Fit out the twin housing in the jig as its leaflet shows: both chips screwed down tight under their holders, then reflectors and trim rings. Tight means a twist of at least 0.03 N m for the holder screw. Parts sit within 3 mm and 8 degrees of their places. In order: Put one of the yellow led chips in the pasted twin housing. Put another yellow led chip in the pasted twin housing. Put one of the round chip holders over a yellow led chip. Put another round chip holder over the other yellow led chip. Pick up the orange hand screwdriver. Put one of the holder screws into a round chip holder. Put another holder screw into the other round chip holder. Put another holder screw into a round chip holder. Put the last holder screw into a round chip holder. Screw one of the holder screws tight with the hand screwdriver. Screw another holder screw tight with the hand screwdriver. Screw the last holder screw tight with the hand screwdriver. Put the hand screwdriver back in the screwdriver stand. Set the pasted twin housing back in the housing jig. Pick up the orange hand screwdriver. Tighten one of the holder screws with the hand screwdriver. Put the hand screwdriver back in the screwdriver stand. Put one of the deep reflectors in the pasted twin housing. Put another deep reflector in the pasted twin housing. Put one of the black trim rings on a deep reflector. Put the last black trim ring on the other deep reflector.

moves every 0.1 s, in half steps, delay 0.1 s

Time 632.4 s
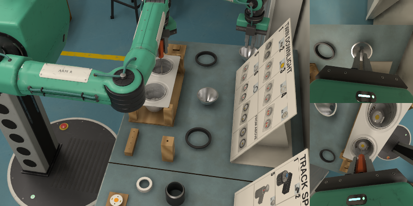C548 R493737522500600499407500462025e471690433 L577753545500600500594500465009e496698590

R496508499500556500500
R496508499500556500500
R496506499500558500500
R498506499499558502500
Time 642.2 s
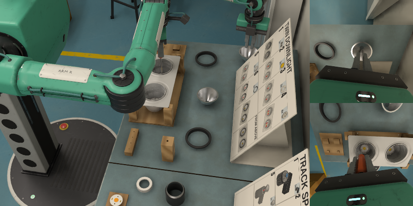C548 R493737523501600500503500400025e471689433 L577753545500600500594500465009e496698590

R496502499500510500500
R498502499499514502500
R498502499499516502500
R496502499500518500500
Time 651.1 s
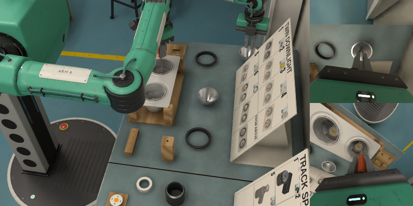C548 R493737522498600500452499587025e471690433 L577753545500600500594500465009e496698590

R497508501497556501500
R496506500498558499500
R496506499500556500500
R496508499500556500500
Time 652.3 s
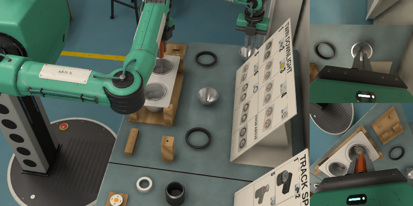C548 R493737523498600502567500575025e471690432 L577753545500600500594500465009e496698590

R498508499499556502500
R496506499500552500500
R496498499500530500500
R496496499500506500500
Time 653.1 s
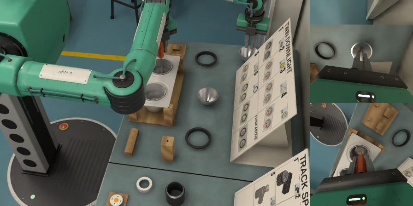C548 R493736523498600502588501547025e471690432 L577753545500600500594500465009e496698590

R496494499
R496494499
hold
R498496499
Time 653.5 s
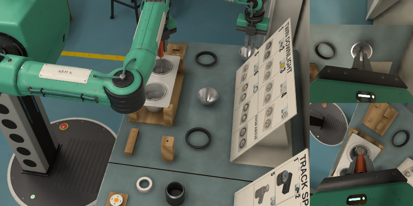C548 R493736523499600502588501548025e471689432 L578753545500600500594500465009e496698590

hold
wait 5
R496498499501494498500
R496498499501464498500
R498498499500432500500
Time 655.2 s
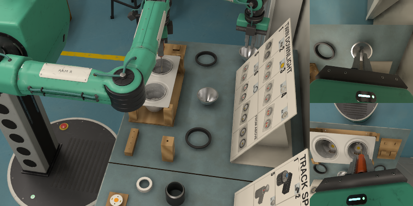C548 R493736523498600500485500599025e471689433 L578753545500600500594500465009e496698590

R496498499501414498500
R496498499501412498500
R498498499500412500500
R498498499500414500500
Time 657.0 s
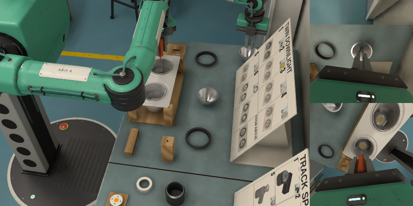C548 R493736523500600499415500447025e471688433 L578753545500600500594500465009e496698590

R499504497
R499504497
R496504499
R498502499
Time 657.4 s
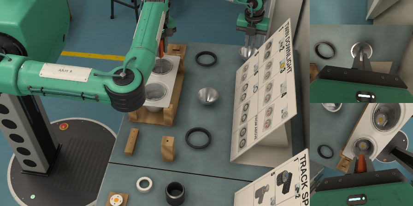C548 R493737522500600499415500447025e471689433 L578753545500600500594500465009e496698590

R498504499
hold
hold
R498502499
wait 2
R496504499
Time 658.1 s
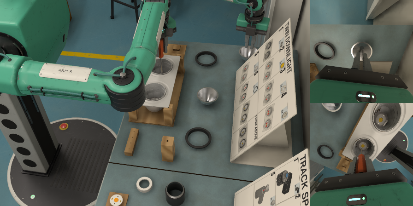C548 R493737523500600499415500447025e471689433 L577753545500600500594500465009e496698590

R496506499
hold
R497506497502512501500
R497506497502532501500
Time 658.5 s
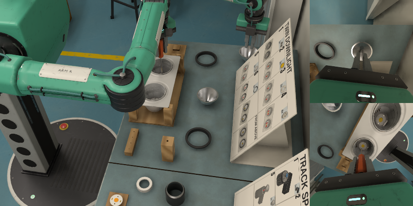C548 R493737522501600499415500447025e471689433 L577753545500600500594500465009e496698590

R496506499500548500500
R498506499499554502500
R498506499499556502500
R498506499499556502500
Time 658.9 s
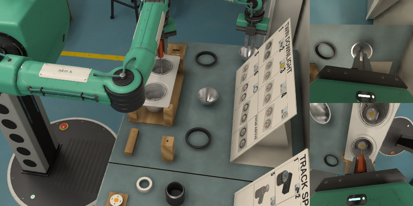C548 R493737522500600499402500479025e471689433 L577753545500600500594500465009e496698590

R496506499500556500500
R496506499500554500500
R496506499500554500500
R496506499500556500500
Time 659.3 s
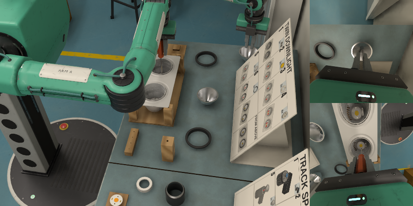C548 R493737522500600499402500519025e471689433 L577753545500600500594500465009e496698590

R496506499500556500500
R498506499499554502500
R498506499499554502500
R496506499500554500500
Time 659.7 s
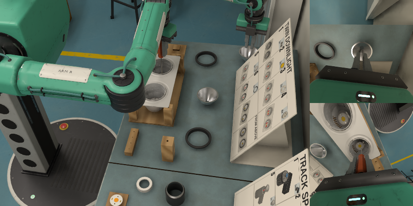C548 R493737522499600499417499555025e471690433 L577753545500600500594500465009e496698590

R498508499500556500500
R496506499500556500500
R496506499500556500500
R498506499500556500500
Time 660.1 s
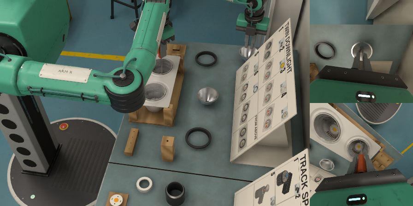C548 R493737522499600500445500584025e471690433 L577753545500600500594500465009e496698590

R496506499500556500500
R496508499500556500500
R498506499500554500500
R500506500499556502500
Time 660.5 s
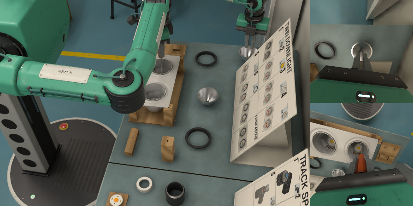C548 R493737522499600500482500598025e471690433 L577753545500600500594500465009e496698590

R496506499500556500500
R498506499500556500500
R498506499500554500500
R496506499500554500500
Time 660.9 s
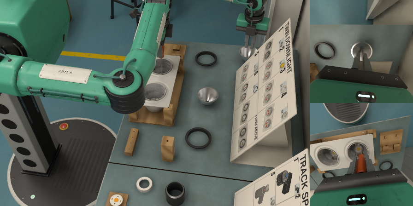C548 R493737523498600501522500598025e471690433 L577753545500600500594500465009e496698590

R498508499500556500500
R496506499500556500500
R496506499500556500500
R496506499500556500500
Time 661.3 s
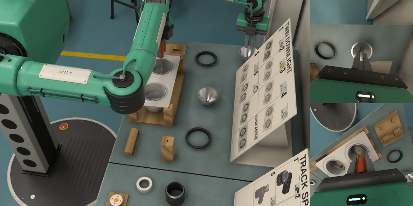C548 R493737523499600501558500581025e471690432 L577753545500600500594500465009e496698590

R499506497501556503500
R499508497501554503500
R496502499500540500500
R496496499
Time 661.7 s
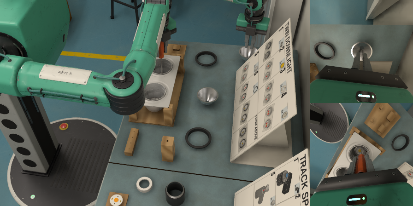C548 R493737523499600502585500553025e471690432 L577753545500600500594500465009e496698590

R501496498499500502500
R500496500499492502500
R496496499500492500500
R496494499
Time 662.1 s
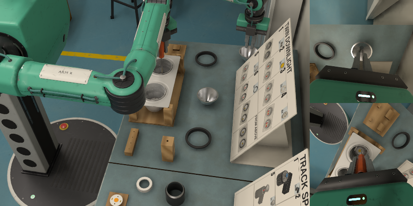C548 R493737523498600502585501553025e471690432 L578753545500600500594500465009e496698590

R497492497
R498492499
hold
hold
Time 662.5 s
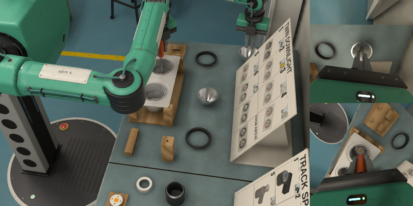C548 R493736523499600502585500553025e471689432 L578753545500600500594500465009e496698590

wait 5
R498498499500480500500
R498498499500446500500
R496498499501422498500
R496498499501414498500
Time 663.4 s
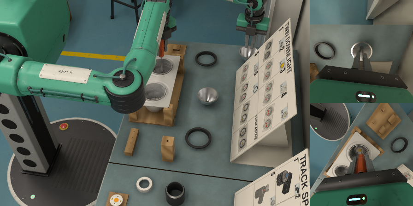C548 R493736523498600501574501567025e471689433 L577753545500600500594500465009e496698590

R496498499501414498500
R498498499500414500500
R498498499500412500500
R498498499500414500500
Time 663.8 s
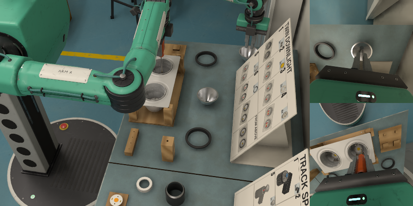C548 R493736523498600500519500598025e471689433 L577753545500600500594500465009e496698590

R497498497503414499500
R498498495503412499500
R499498497500414500500
R498498499500414500500
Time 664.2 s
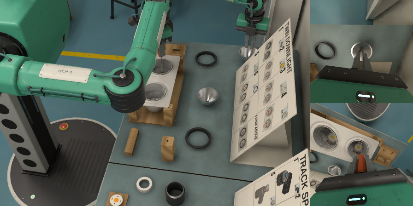C548 R493736522498600500457499590025e471689433 L578753545500600500594500465009e496698590

R496498500501414498500
R496498499501412498500
R499498497500412500500
R498498499500412500500
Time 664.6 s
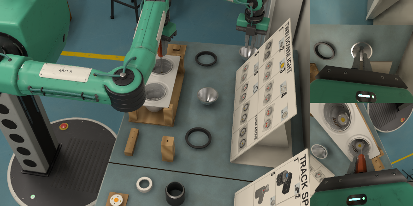C548 R493736522499600499412500547025e471689433 L578753545500600500594500465009e496698590

R498498499500412500500
R498498499500414500500
R498498499500412500500
R497498497503412499500
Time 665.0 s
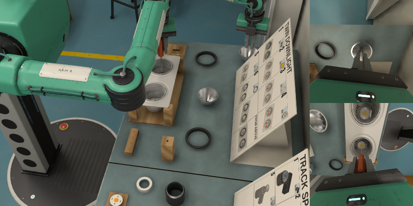C548 R493736522500600499401500484025e471688433 L578753545500600500594500465009e496698590

R497498497503432499500
R498498499500468500500
hold
R498498499500498500500
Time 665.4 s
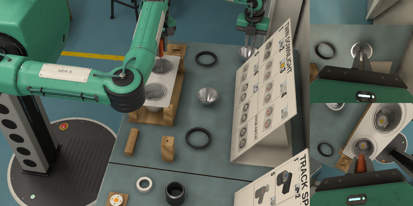C548 R493736522501600500419500441025e471689433 L577753545500600500594500465009e496698590

hold
hold
hold
hold
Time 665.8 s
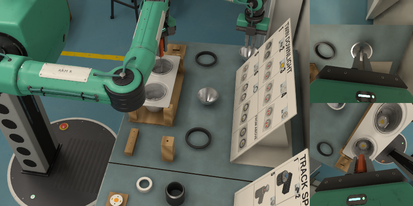C548 R493736522500600499419500441025e471689433 L578753545500600500594500465009e496698590

hold
R499500497
R499502497
R496504499
R496504499
R498504499
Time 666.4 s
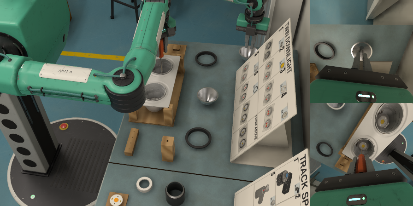C548 R493737522500600500419500441025e471689433 L578753545500600500594500465009e496698590

R498502499
R498504499
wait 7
R498506499
R498506499500512500500
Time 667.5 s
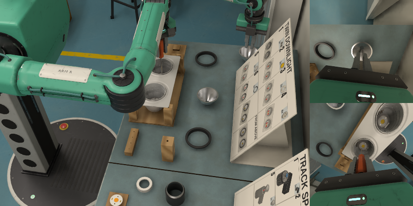C548 R493737522500600499419500441025e471689433 L577753545500600500594500465009e496698590

R498506499500534500500
R496506499500548500500
R497506497500554500500
R496506499500556500500
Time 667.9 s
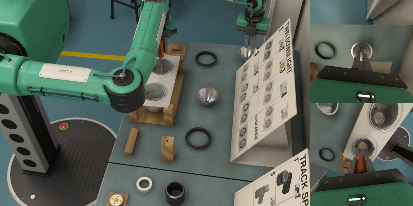C548 R493737522500600499409500458025e471689433 L577753545500600500594500465009e496698590

R496506499500556500500
R496506500498556499500
R496506499500554500500
R496506499500554500500
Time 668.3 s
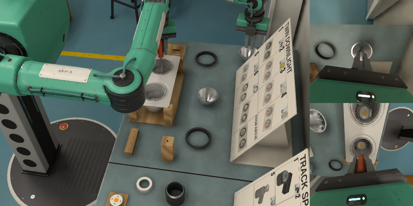C548 R493737522500600499400500497025e471689433 L577753545500600500594500465009e496698590

R496506499500556500500
R496506499500556500500
R498506499499556502500
R498508499499554502500
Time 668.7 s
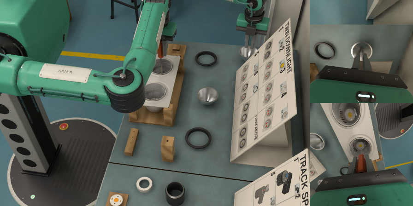C548 R493737522500600499407500537025e471690433 L577753545500600500594500465009e496698590

R496506499500556500500
R496506499500556500500
R496506499500556500500
R496508499500554500500
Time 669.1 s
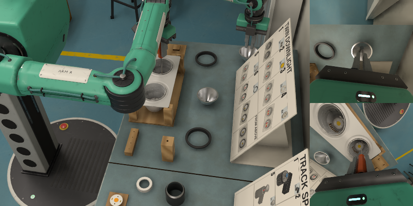C548 R493737522499600500429499570025e471690433 L577753545500600500594500465009e496698590

R496506499500556500500
R498506499499556502500
R498506499499556502500
R496508499500554500500
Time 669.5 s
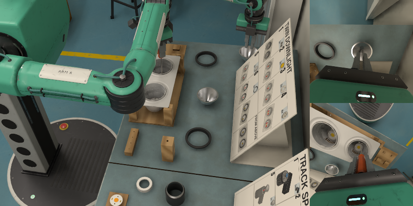C548 R493737522498600500462499592025e471690433 L577753545500600500594500465009e496698590

R499508497500554500500
R496506499500556500500
R496506499500556500500
R497506501498554499500
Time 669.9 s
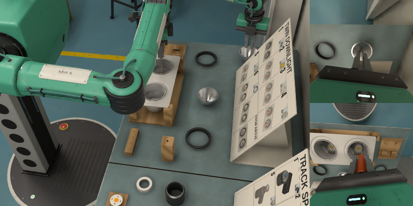C548 R493737522498600501501499600025e471690432 L577753545500600500594500465009e496698590

R499506497499556502500
R496508499500556500500
R497506497500556500500
R497506497500556500500
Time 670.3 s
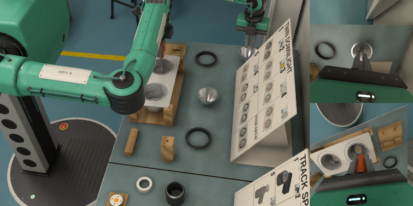C548 R493737522498600501540499592025e471690432 L577753545500600500594500465009e496698590

R498506499499556502500
R499508497499554502500
R499508497499554502500
R497502497500542500500
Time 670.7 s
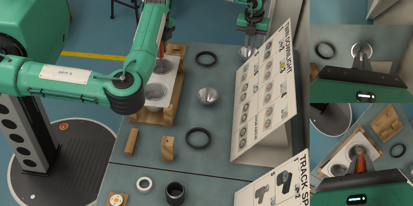C548 R493737523499600502572500569025e471691432 L577753545500600500594500465009e496698590

R496496499498516499500
R496496499498498499500
R498496499500492500500
R498496499500494500500
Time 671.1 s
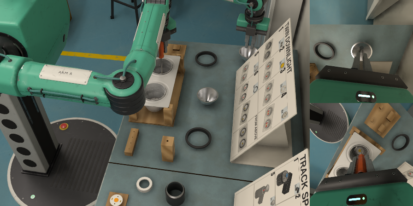C548 R493737522499600502582500557025e471690432 L578753545500600500594500465009e496698590

R498494499
R496494499
R496492499
hold
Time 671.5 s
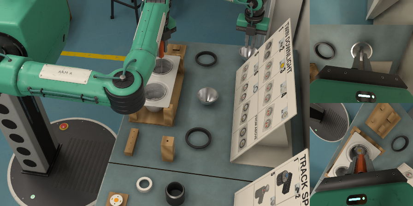C548 R493736523499600502581500559025e471690432 L578753545500600500594500465009e496698590

R498496499
hold
hold
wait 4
R498498499500494500500
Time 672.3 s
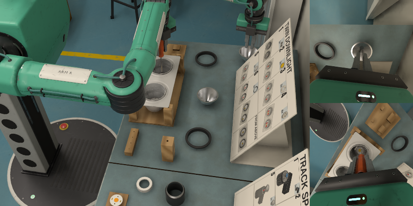C548 R493736523499600502581500559025e471690432 L578753545500600500594500465009e496698590

R498498499500464500500
R498498499500432500500
R496498499501416498500
R496498499501414498500
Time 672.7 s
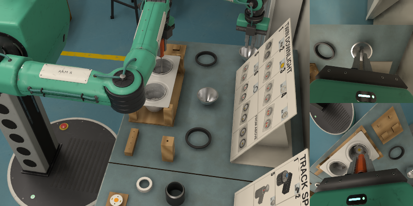C548 R493736523498600501557500582025e471690433 L578753545500600500594500465009e496698590

R498498499500412500500
R498498499500412500500
R497498497503412499500
R497498497503412499500
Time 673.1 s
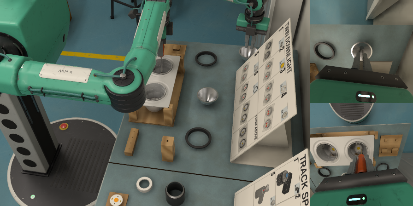C548 R493736523498600500497500600025e471689433 L578753545500600500594500465009e496698590

R498498499500414500500
R498498499500414500500
R496498499501412498500
R496498499501414498500
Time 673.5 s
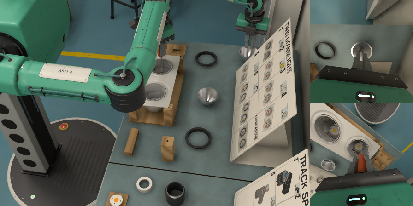C548 R493736522498600500438499578025e471689433 L578753545500600500594500465009e496698590

R498496499500412500500
R498496499500414500500
R498498499500414500500
R497500497501412498500
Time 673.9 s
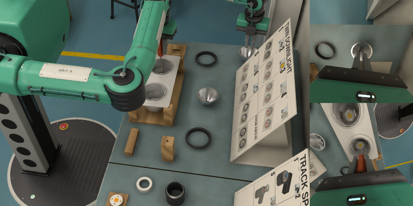C548 R493735522499600499403500526025e471689433 L578753545500600500594500465009e496698590

R497498497501412498500
R498498499500414500500
R498498499500414500500
R498498499500418500500
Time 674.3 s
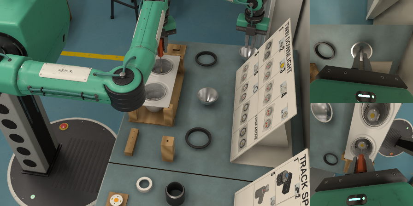C548 R493736522500600499407500463025e471688433 L577753545500600500594500465009e496698590

R498498499500448500500
R498498499500482500500
hold
hold
